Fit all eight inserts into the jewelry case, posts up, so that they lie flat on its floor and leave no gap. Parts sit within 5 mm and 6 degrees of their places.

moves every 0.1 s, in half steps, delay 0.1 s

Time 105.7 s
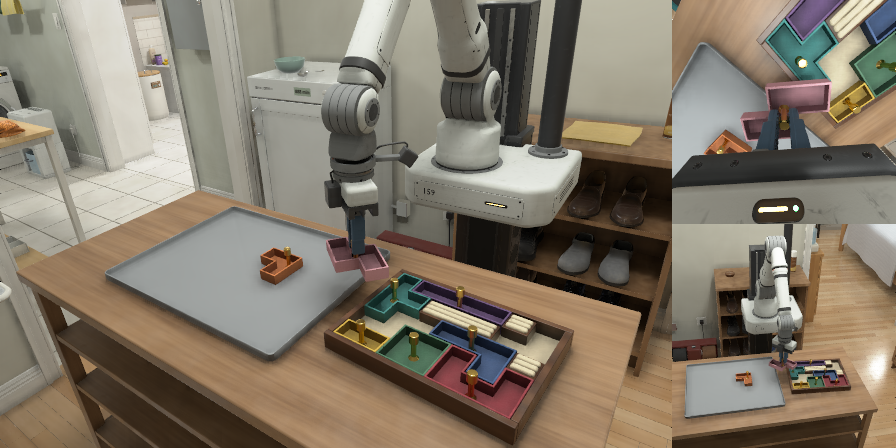C527 R504597429500600499524499403012e541473484

R523500462500464500500
R523498462500464500500
R523498462500464500500
R523498462500464500500
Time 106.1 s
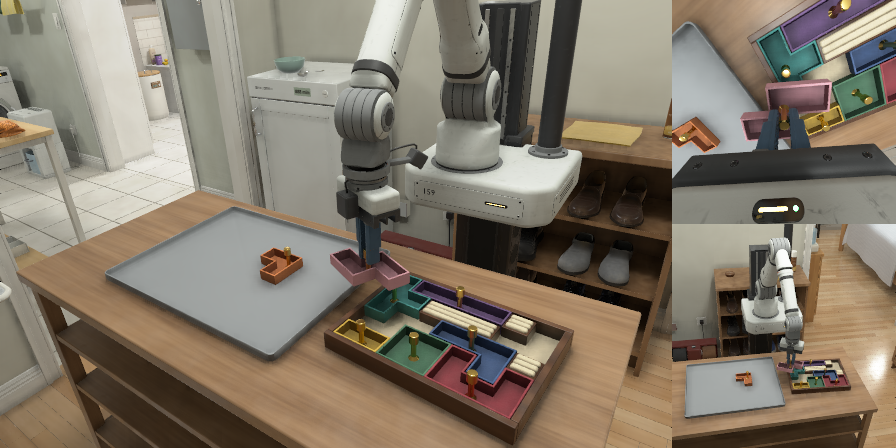C527 R509597421500600499549499413012e543475480

R523500462498464499500
R521502461498466499500
R522508464500468500500
R517518470500478500500
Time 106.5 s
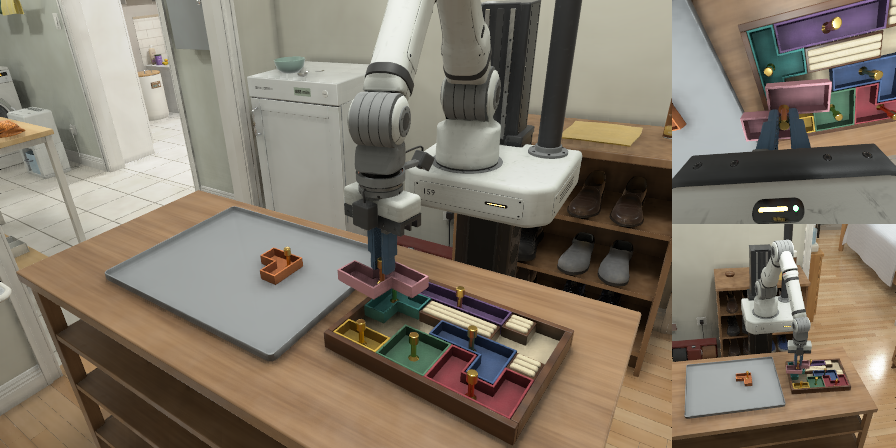C527 R513597413501600499570499429012e545477476

R514526478
R507530488
R505530494
R502528497
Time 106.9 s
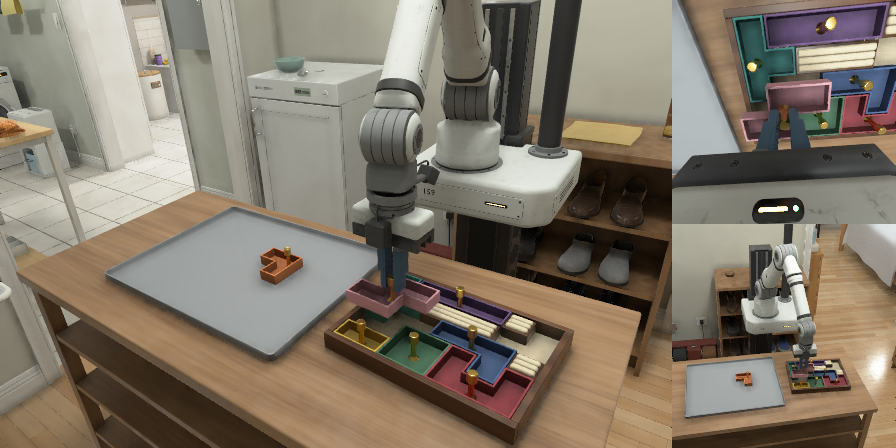C527 R516602408501600499577499436012e545481470

R502524501
R500516500
R499510502
R500506500
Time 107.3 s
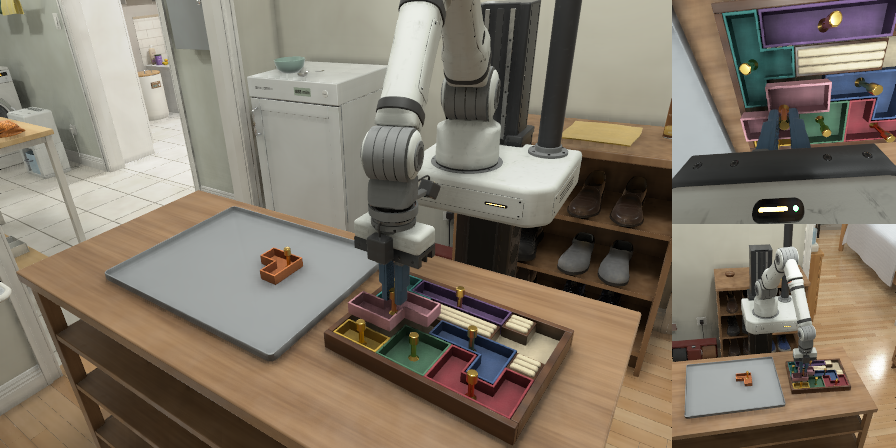C527 R516608407501600499577499436012e544483468

hold
hold
hold
R499500502
R502502501500498500500
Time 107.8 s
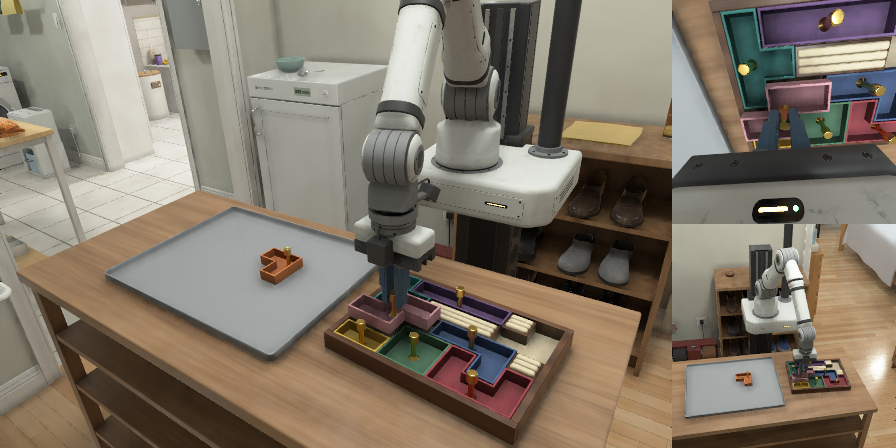C527 R516608407501600499577499436012e544484467

R502502501
R502502501
hold
hold
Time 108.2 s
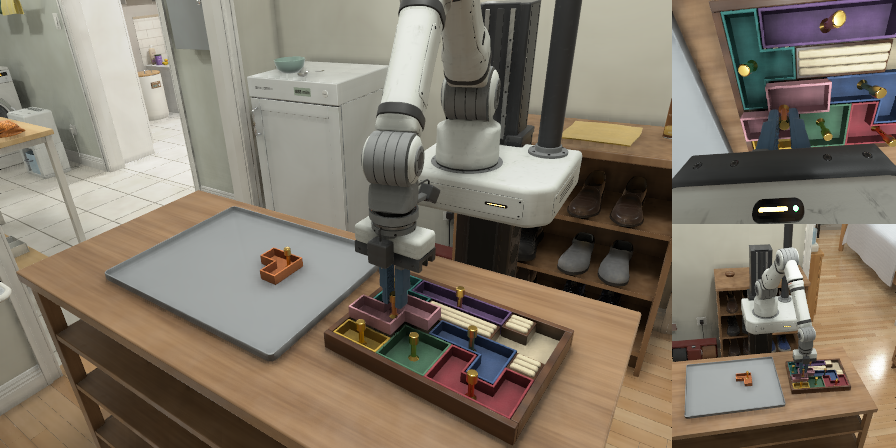C527 R517609408501600499577499436012e544484467

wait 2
R500500500
R500502500
hold
R500502500
R500502500
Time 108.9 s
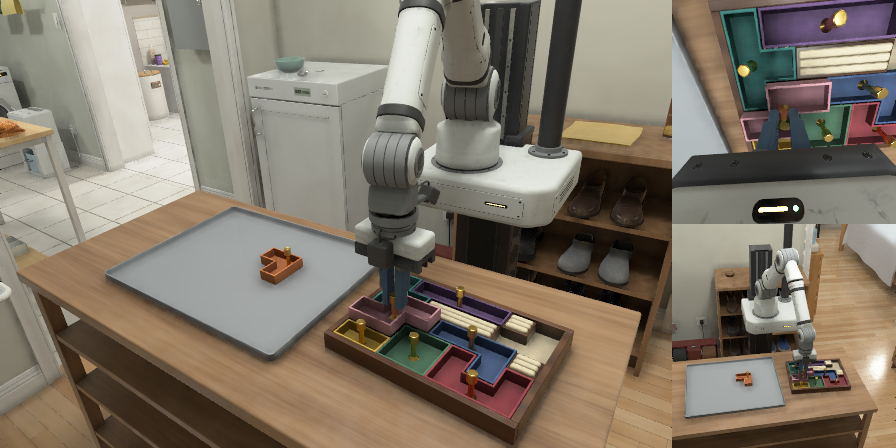C527 R517609408501600499577499436012e544484467

R500504500
hold
R500504500
R500504500
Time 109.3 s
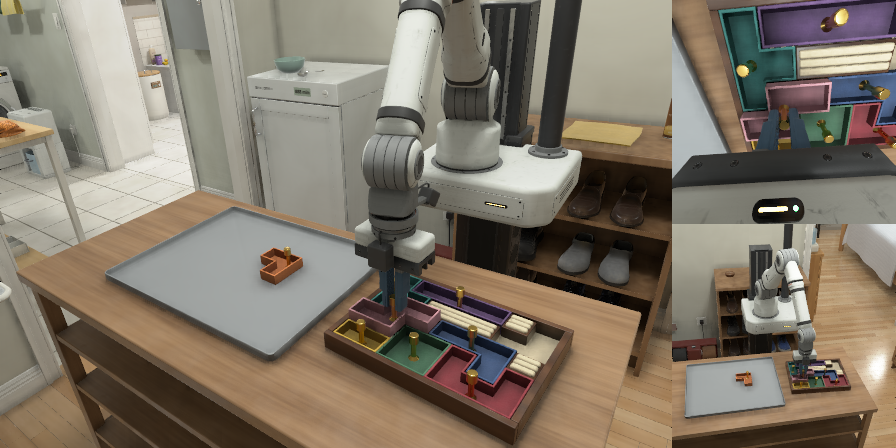C527 R517610407501600499577499436012e543484467

R500506500
R502506501
R502506501
R500506500
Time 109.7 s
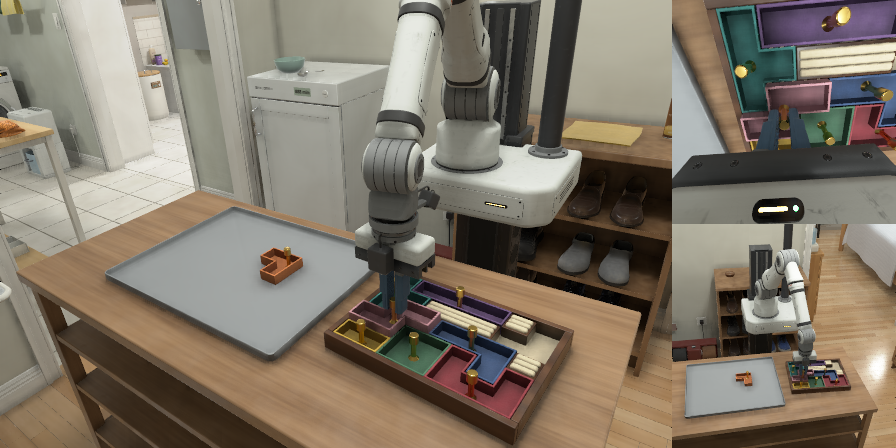C527 R517611408501600499577499436012e543485466

R500508500
R500508500
R500506500
R500504500
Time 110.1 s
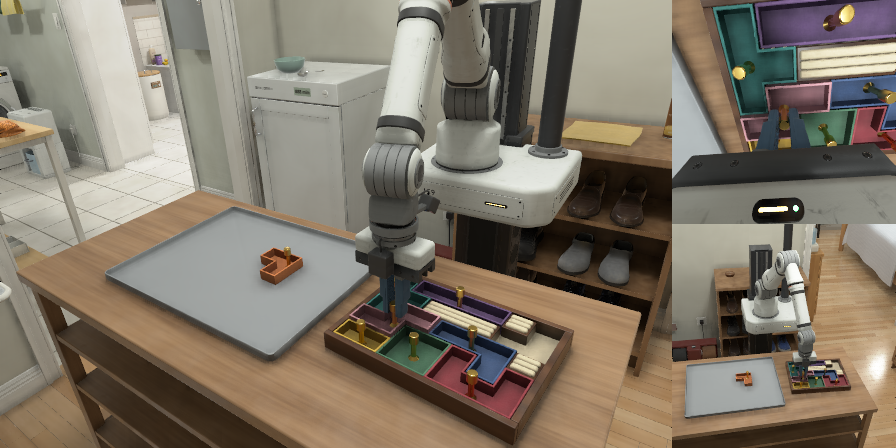C527 R517613407501600499577499436012e543486465

hold
R500502500
hold
R500502500
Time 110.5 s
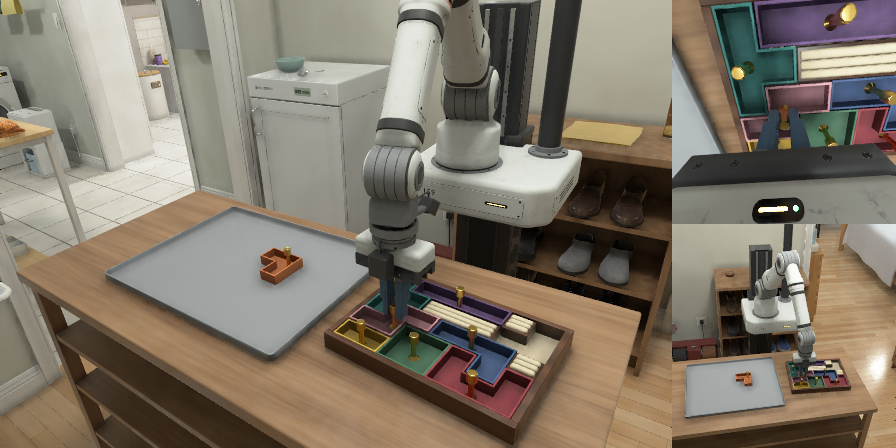C527 R517614407501600499577499436012e542487465

R502502501
R502502501
R500502500
R499502502
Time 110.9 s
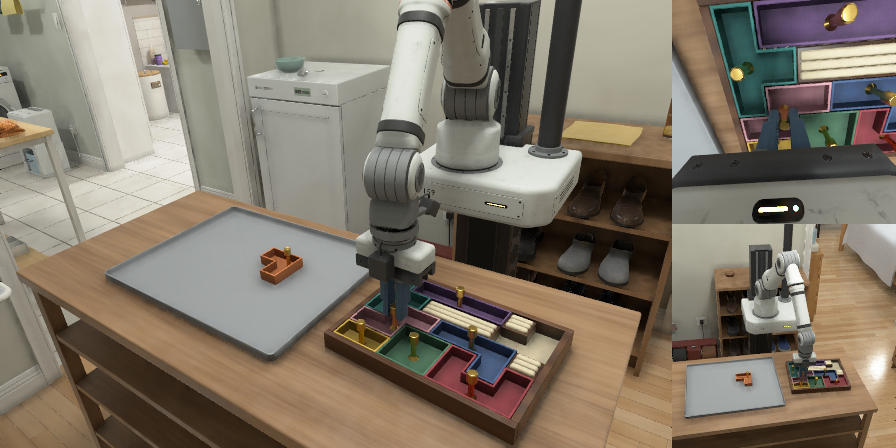C527 R517615407501600499577499436012e542487464

R499502502
R502502501500500500500
hold
R500500500500500500500
hold
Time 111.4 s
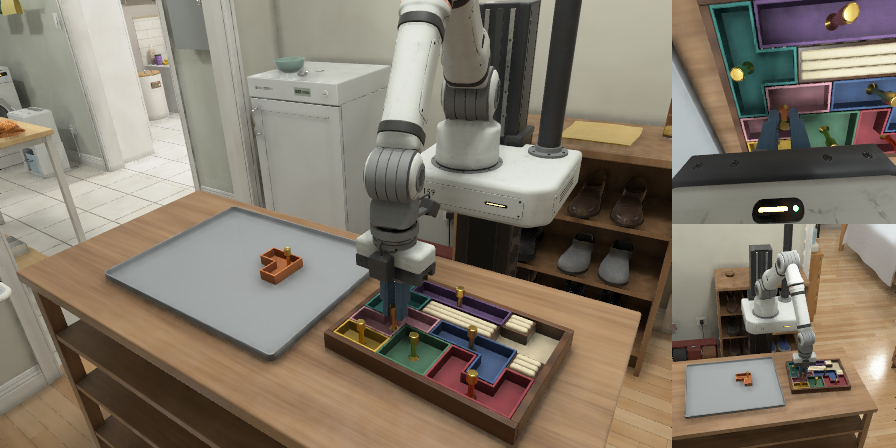C527 R517615407500600499577499436012e543487464

hold
hold
hold
hold
R500500500500500500520
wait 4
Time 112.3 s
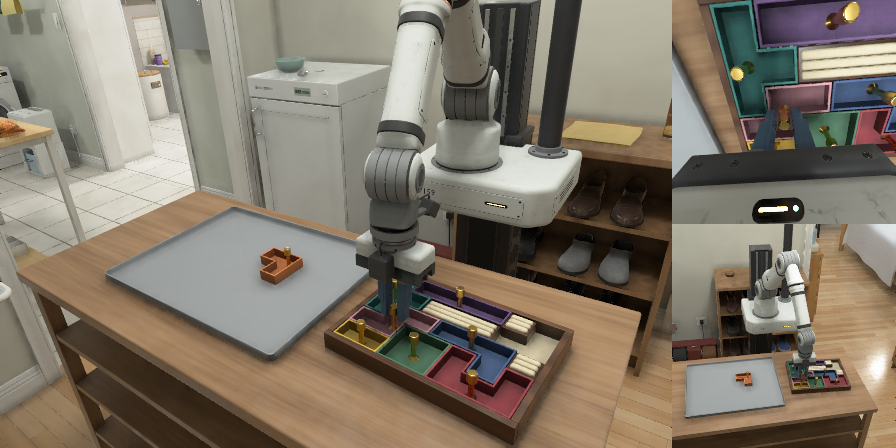C527 R517615407500600499577499436028e542487464

hold
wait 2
R502492501
R502486501
R502476501
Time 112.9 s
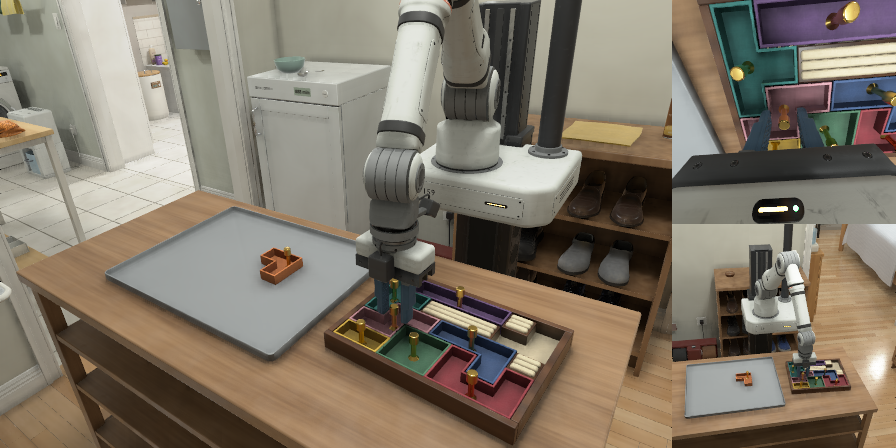C527 R517614408500600499577499436032e543486465

R500470500
R500462500500498500500
R499456502500494500500
R492450507500482500500
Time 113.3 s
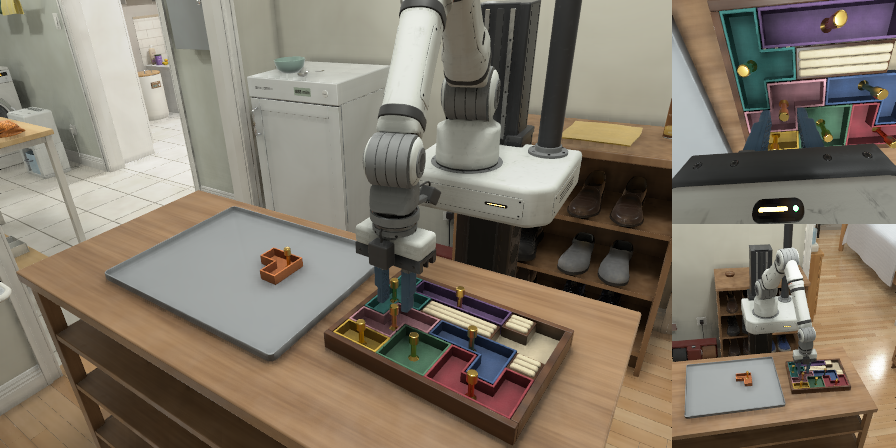C527 R517607408500600499578499437032e545482469

R484450518501470498500
R473462530501462498500
R466478539500462500500
R462492544500462500500
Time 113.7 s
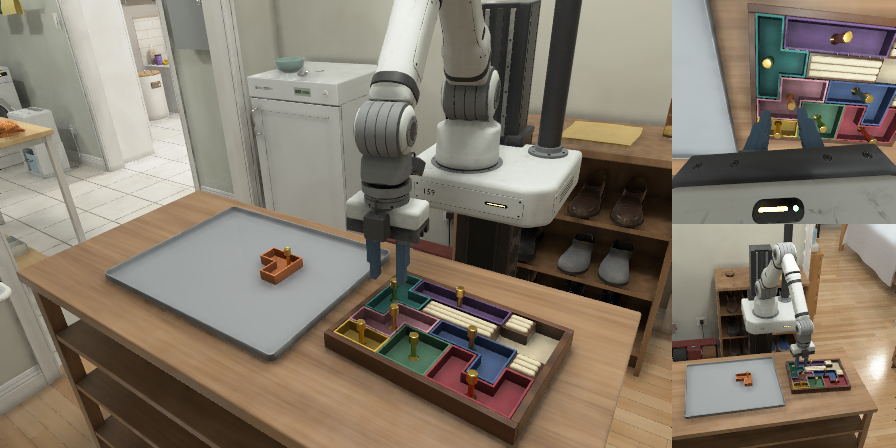C527 R513598412501600499590499456032e544478475

R461496546500462500500
R458500546500462500500
R457500548502464501500
R458500546502464501500
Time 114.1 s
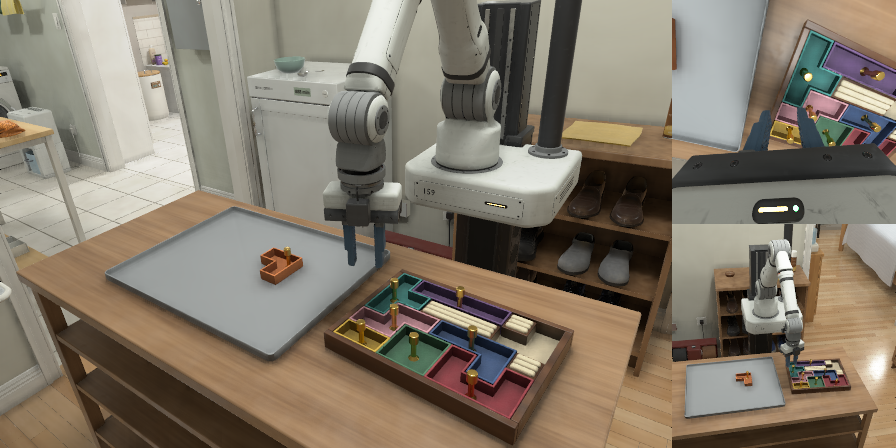C527 R505598420501600499598499479032e541476479

R461500546500462500500
R461500546500462500500
R461500546502462501500
R461500546502462501500
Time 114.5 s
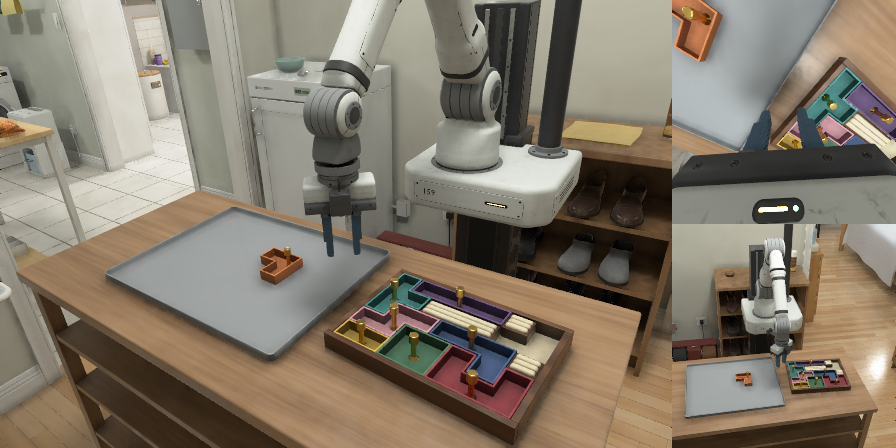C527 R496598430501600499600499506032e537475484

R461500546500464500500
R459498545500464500500
R459498545500462500500
R459500545499462502500
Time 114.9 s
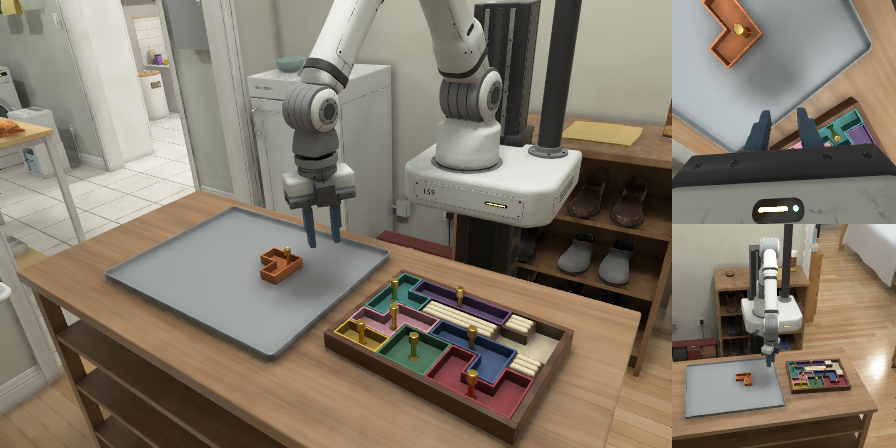C527 R488598440501600500594499533032e533474488

R459500545499464502500
R459500545502464501500
R460500547502462501500
R460502547502462501500
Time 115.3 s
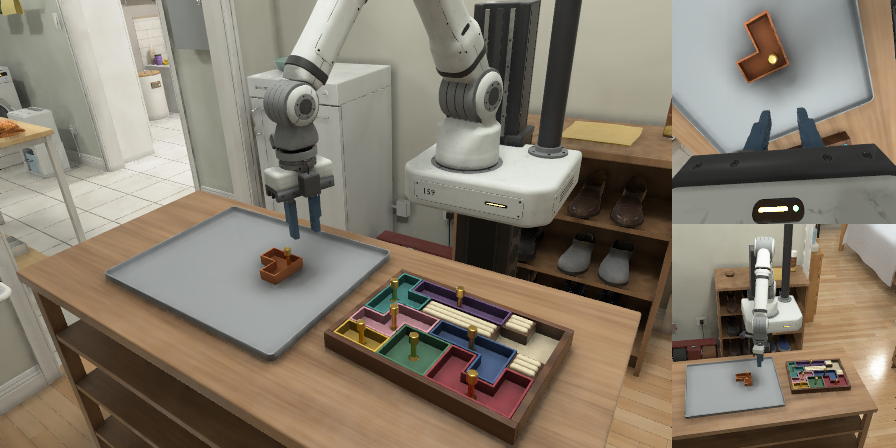C527 R479598449501600500582499557032e530474493

R462506544500464500500
R468518536500472500500
R475528526500480500500
R486532515
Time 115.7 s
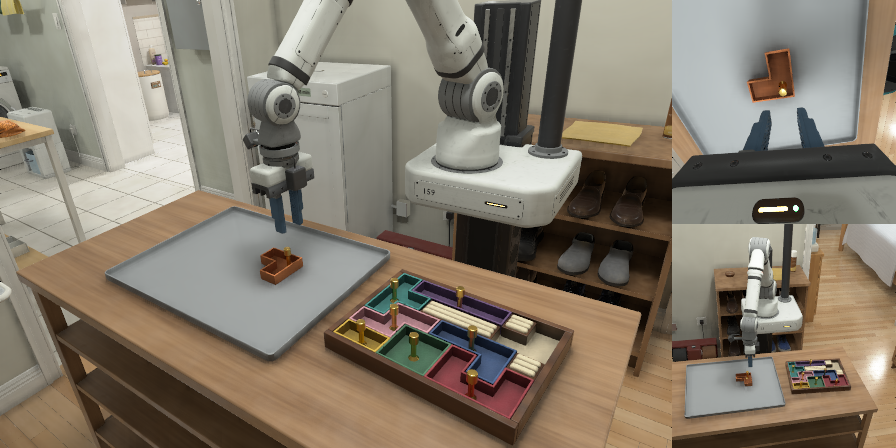C527 R471599458501600500565499576032e525475496

R495530506
R499524502
R502518501
R500508500
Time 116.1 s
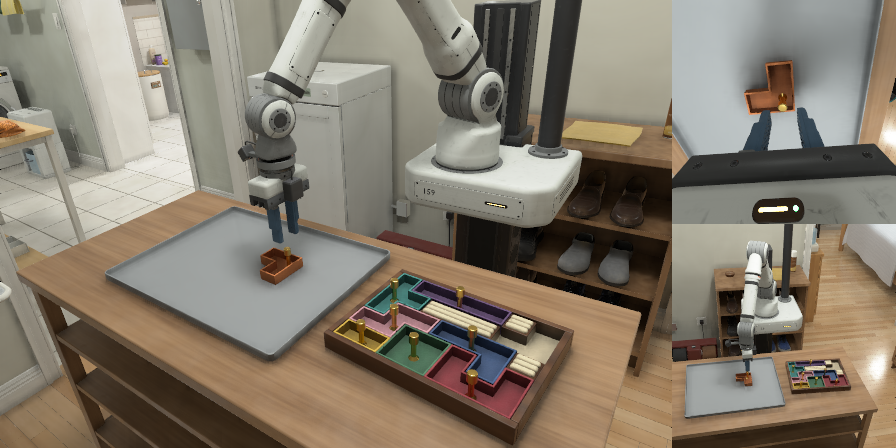C527 R470606460501600500562499579032e521478495

R500502500
hold
hold
R500510500
R497522500
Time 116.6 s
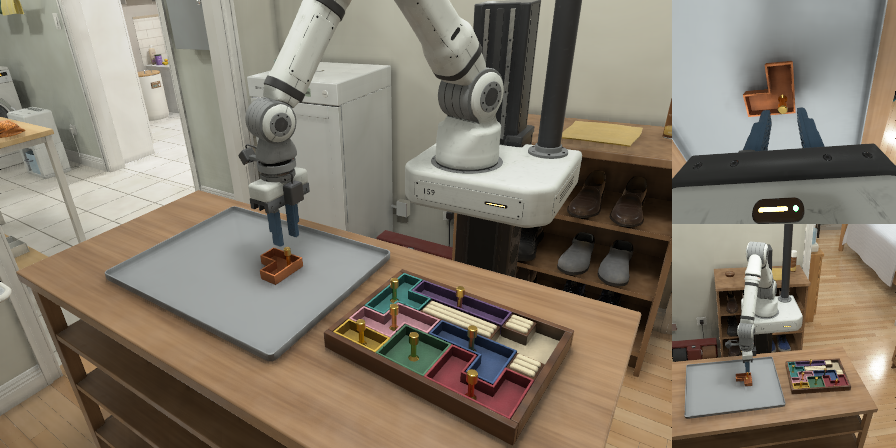C527 R470607460501600500562499578032e521479495

R497530500500498500500
R498530499
R500528500499500502500
R500526500
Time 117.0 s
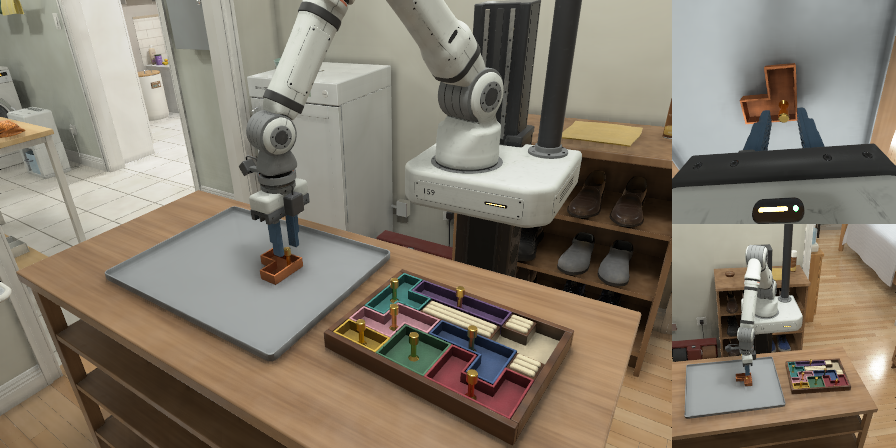C527 R469614460501600500561499579032e517482492

R500516500
hold
hold
hold
R500500500502500501474
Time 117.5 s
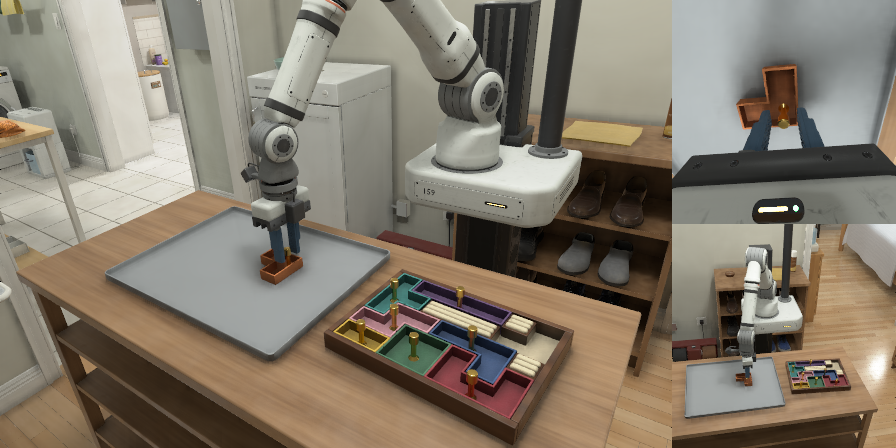C527 R469616460500600500562500579032e516483492

hold
hold
hold
hold
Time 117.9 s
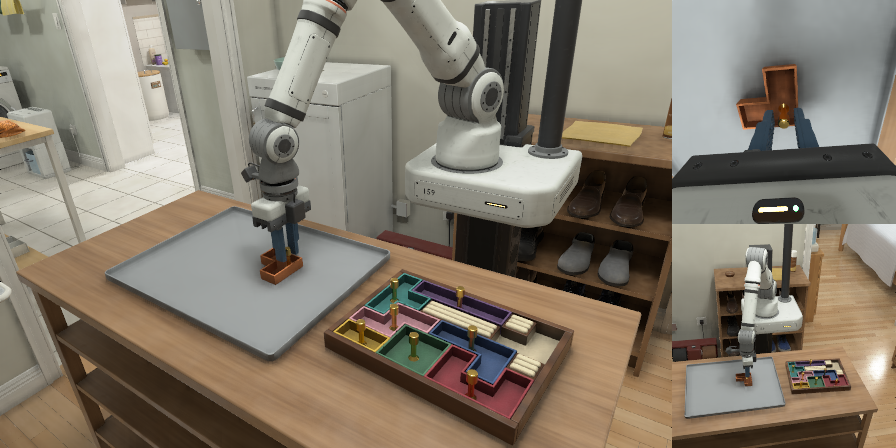C527 R469616460500600501562500579020e516483491

hold
hold
hold
R499492502
R499482502
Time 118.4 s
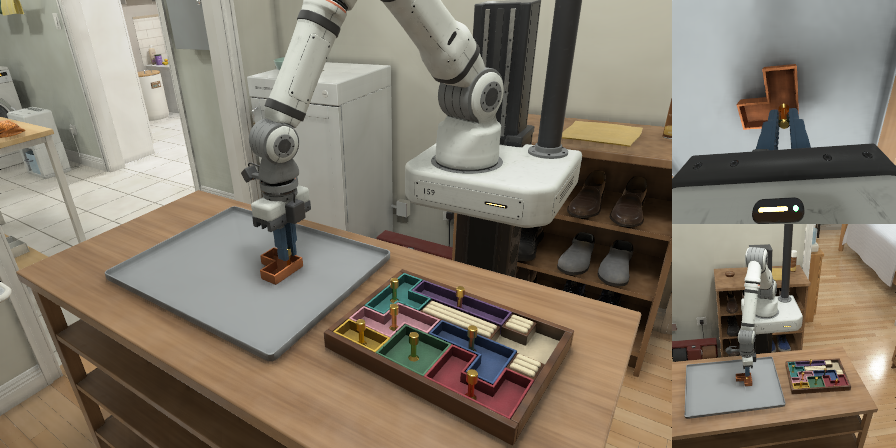C527 R469616460500600501562500579012e516483491

R499470502
R500462500
R500454500
R503448500
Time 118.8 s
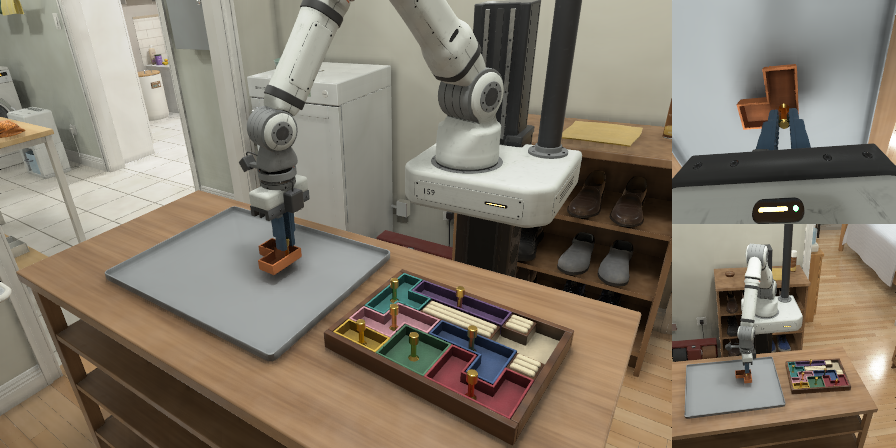C527 R469609460500600501562500579012e519480493

R512442491500502500500
R527442480500506500500
R545460466500518500500
R558482456498530499500
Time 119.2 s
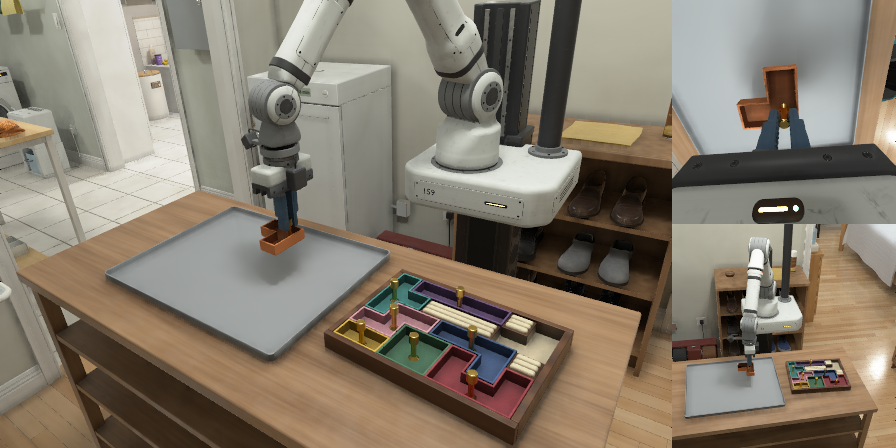C527 R474597456499600501566500575012e528474496

R567496450500534497500
R568498449501536498500
R567498450500536500500
R564498451500536500500
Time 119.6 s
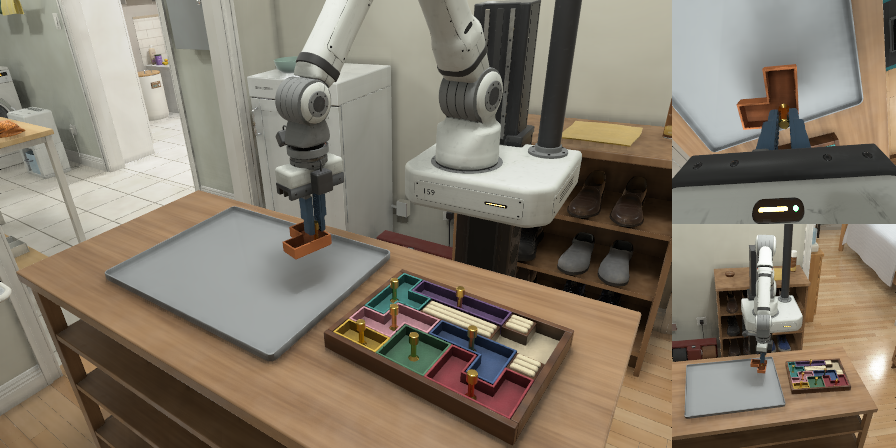C527 R488597446500600501583500555012e535472492

R563498452498536499500
R563498449498538499500
R564498451500538500500
R564498451500536500500
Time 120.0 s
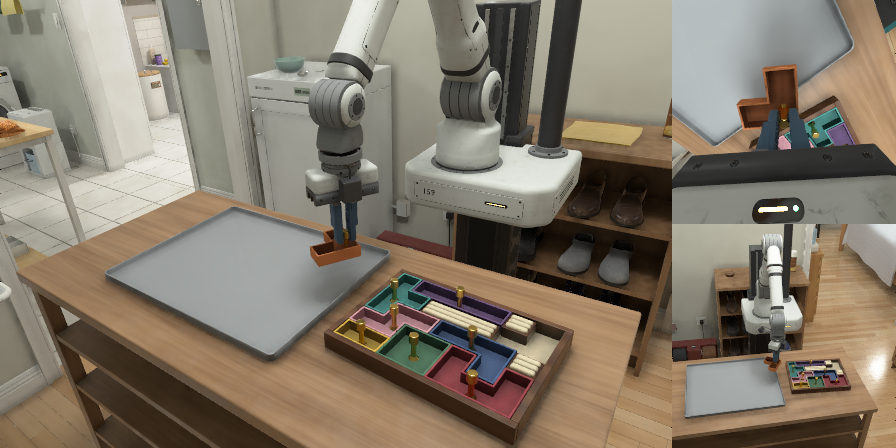C527 R500596436500600500594500534012e540472489

R566498452498536499500
R566500452498536499500
R566500452501536498500
R565500449501536498500
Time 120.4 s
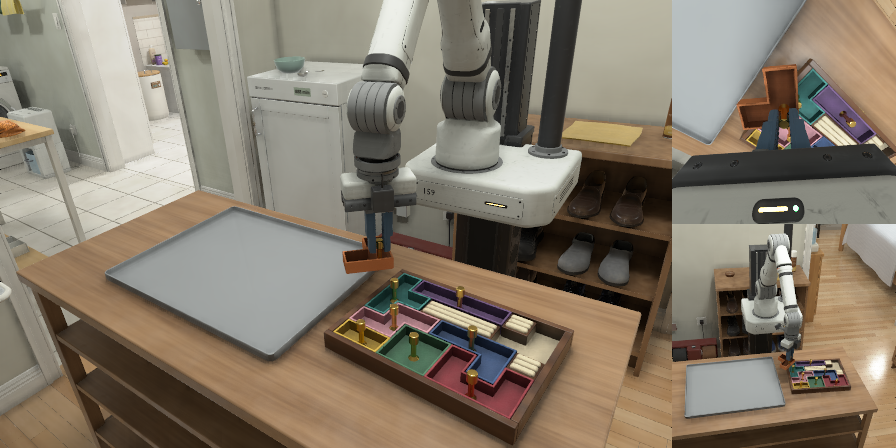C527 R514596426500600500600500508012e546472484

R565498449498536499500
R567498450498536499500
R567498450500538500500
R565498449500538500500
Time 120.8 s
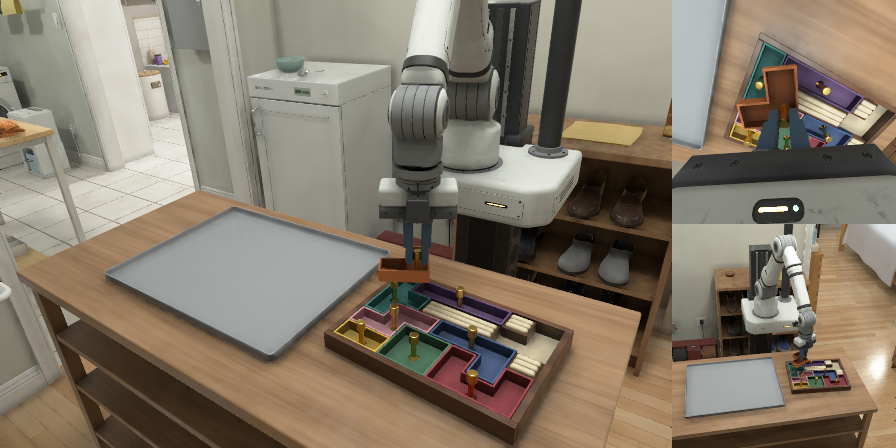C527 R528596416501600500598499482012e552473479

R564498451498536499500
R564498451498536499500
R565498449500536500500
R565498449500536500500
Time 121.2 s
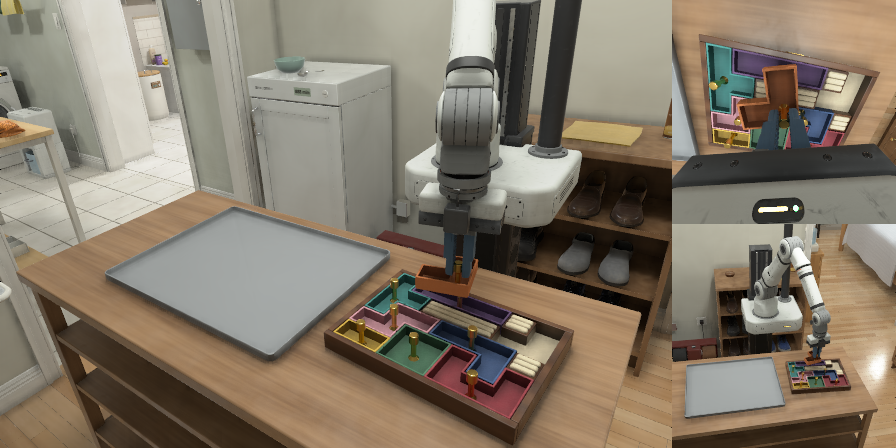C527 R544596404500600500588500453012e559476472

R565498449498534499500
R566500452498530499500
R563502452500518500500
R558506456
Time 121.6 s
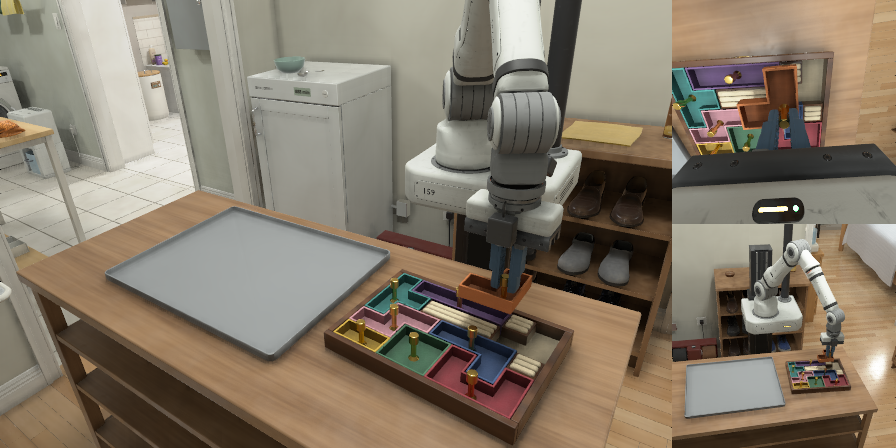C527 R556596394501600500577500436012e564479467

R545520466
R532534477
R515540486
R505538496
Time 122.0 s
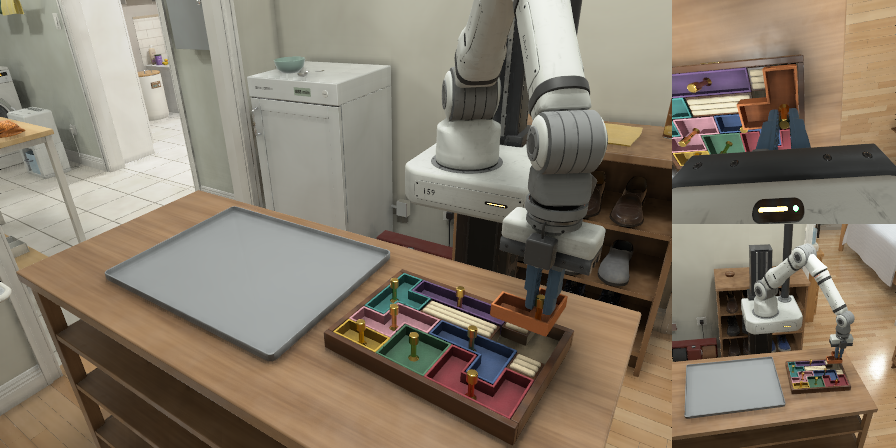C527 R564601388500600500577500436012e568484461

R502530501
R502522501
hold
R500504500
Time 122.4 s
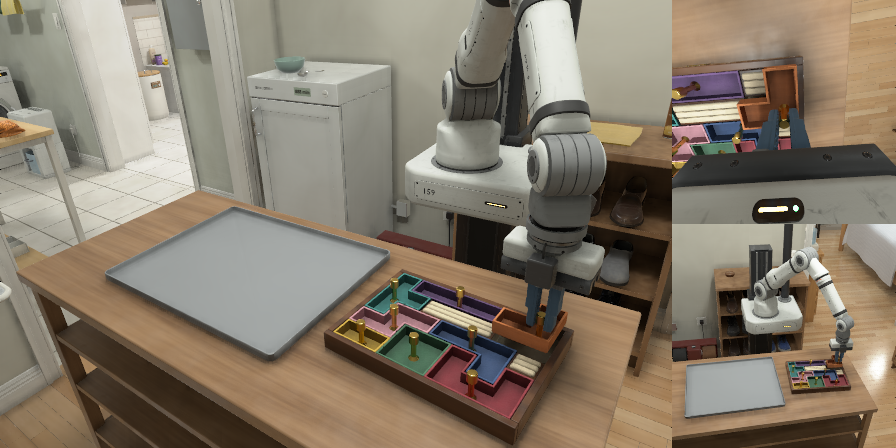C527 R565607388501600500577500436012e568487458

hold
hold
R498502499
R498504499
R500506497
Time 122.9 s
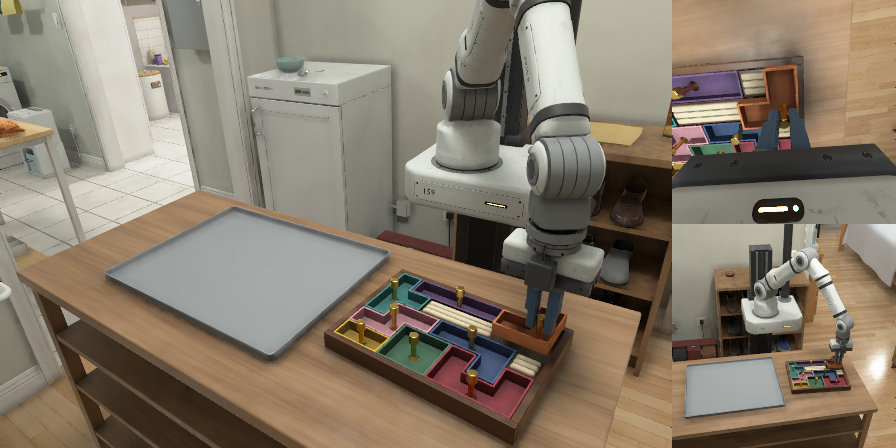C527 R565608387501600500577500436012e568488457

R500506497
hold
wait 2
R500500500
R500502500
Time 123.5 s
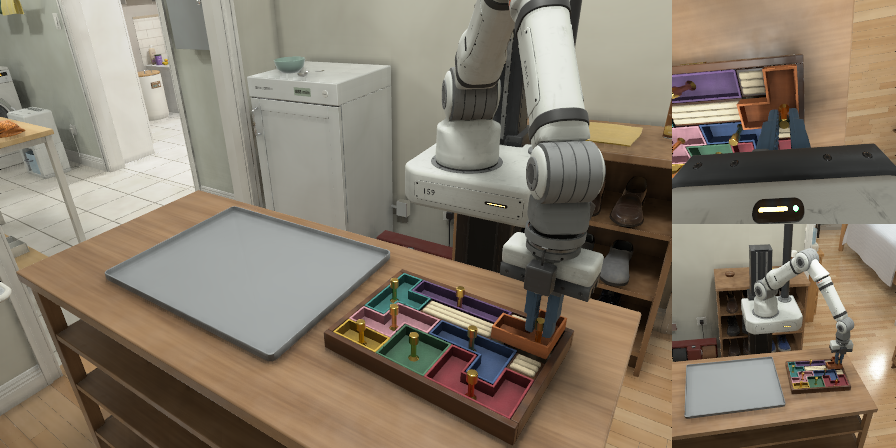C527 R565609387501600500577500436012e568488456

hold
R499502502
hold
R500502500
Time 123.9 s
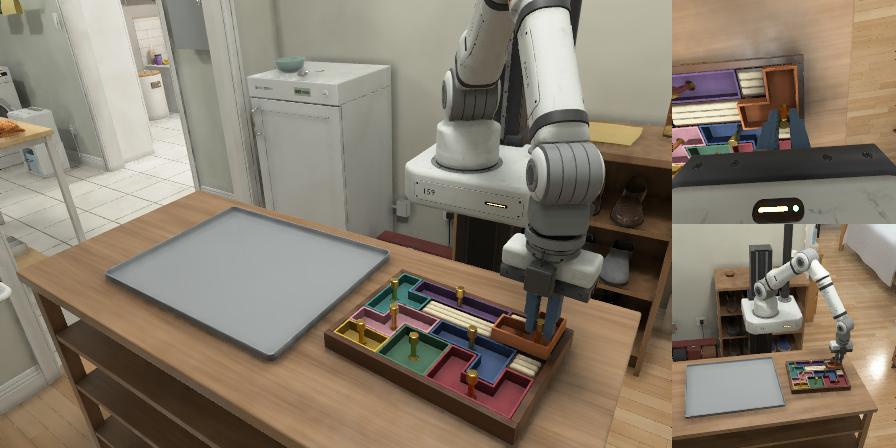C527 R564609387501600500577500436012e568489456

R500502500
R500504500
R500506500
R500506500
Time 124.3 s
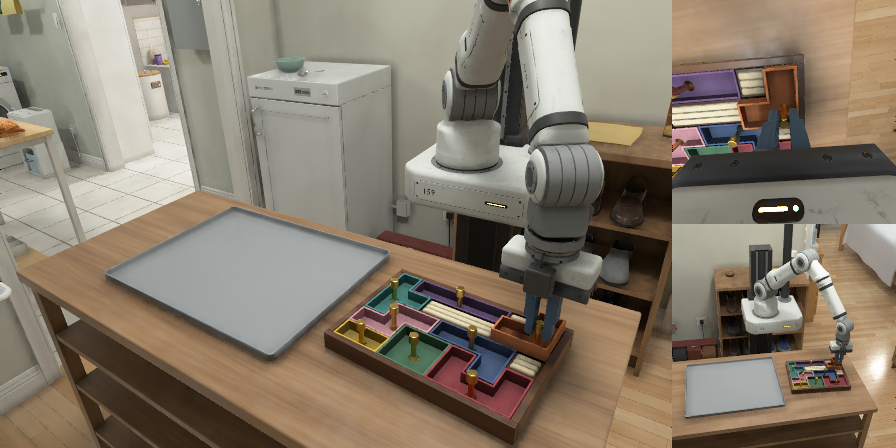C527 R564610387501600500577500436012e568489456

R502506501
R502508501
R500508500
R500508500
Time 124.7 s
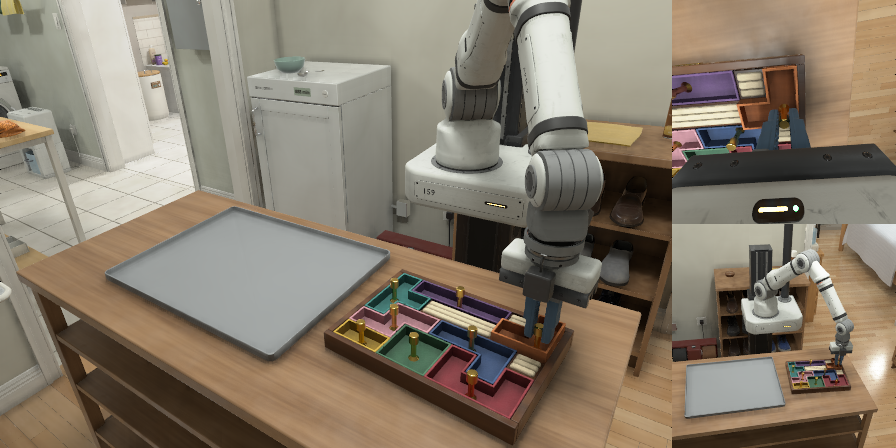C527 R565612387500600500577500436012e568490455

R500508500
R500508500
R500506500
R500504500
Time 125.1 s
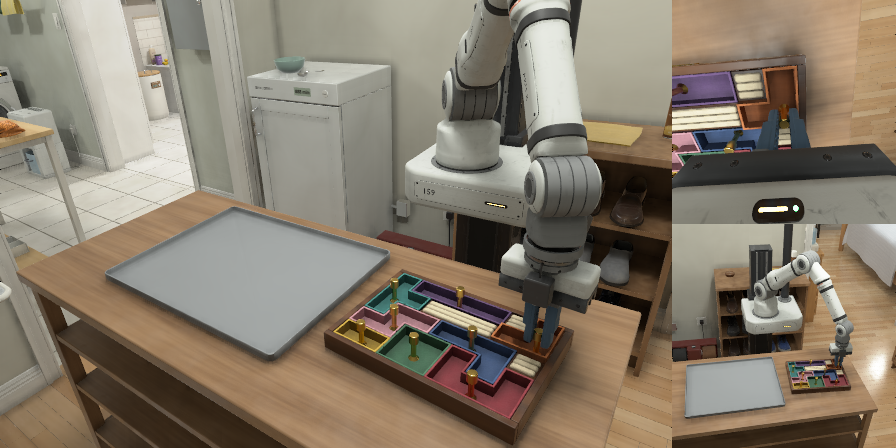C527 R564613387501600500577500436012e568491454

hold
R502502501
R502502501
hold
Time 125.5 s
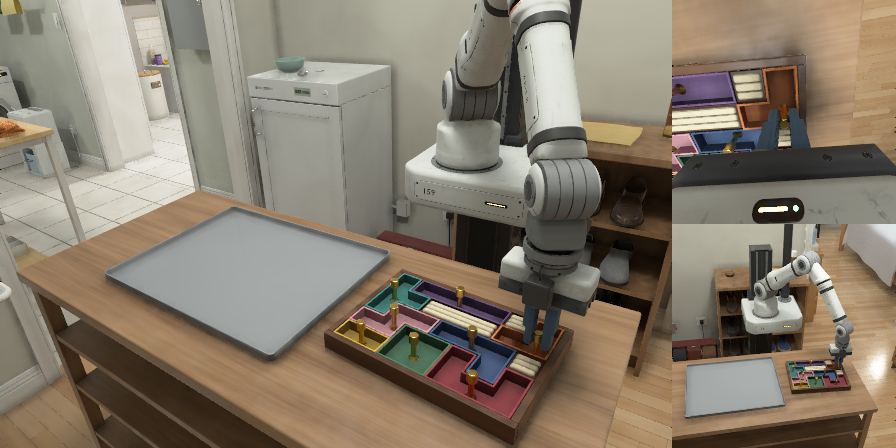C527 R565614387501600500577500436012e568491454

R499502502
R499504502
R502504501
R500500500
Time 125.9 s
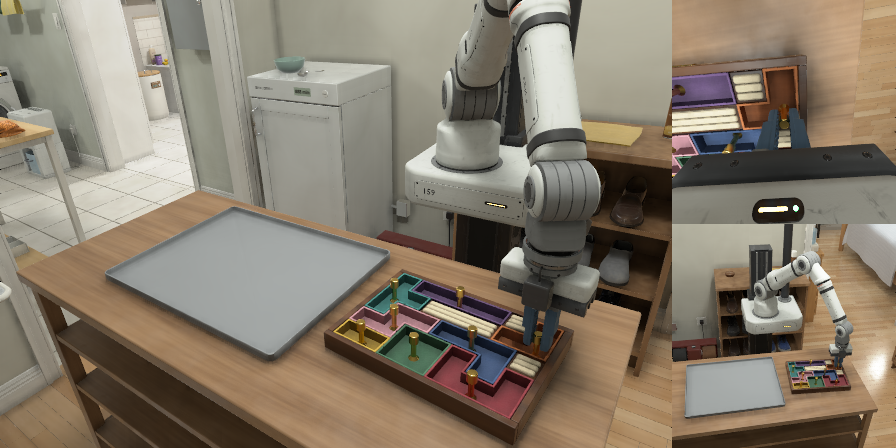C527 R564615387500600500577500436012e568491454

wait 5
R502500501500500500520
hold
hold
hold
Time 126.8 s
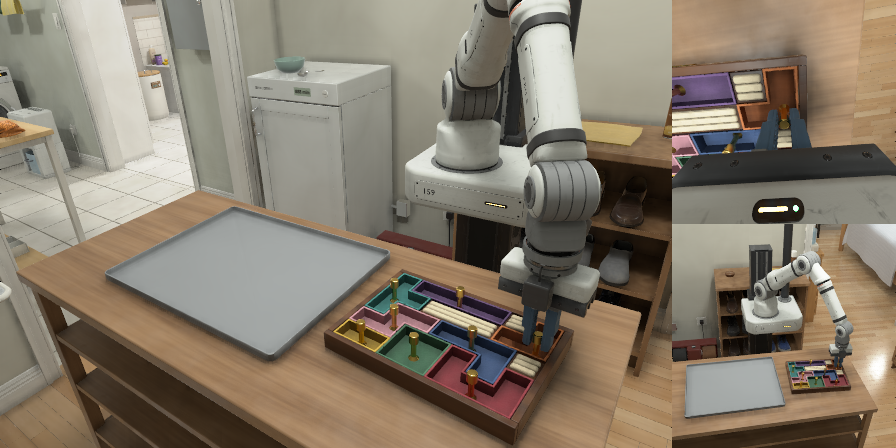C527 R565615387501600500577500436018e568491454

hold
hold
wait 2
R500480500500500500540
R498460499500500500540
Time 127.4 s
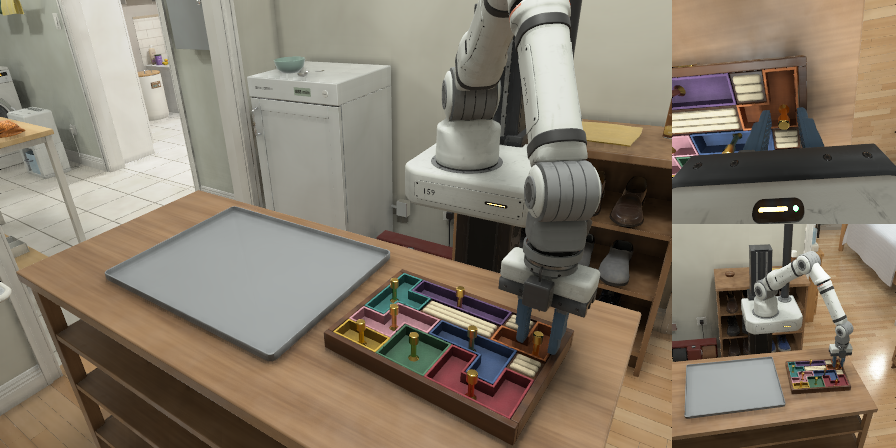C527 R565614387501600500577500436032e568491454

R497432500498500499540
R498416503500500500540
R490406513500500500540
R482410521500500500540
